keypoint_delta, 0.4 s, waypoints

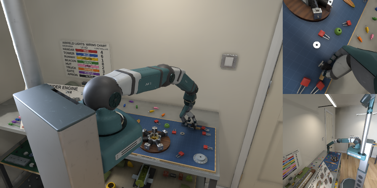R 301 759 1032, 53 80 -29, -70 60 38, 16, tips 15 24 125, 16 67 125, 7 43 74. Base. Camera 794, 0 47 89, 100 1 0

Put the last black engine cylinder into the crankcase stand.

R502504498489510507512490494t500511498i501492499m500500499 B500500500
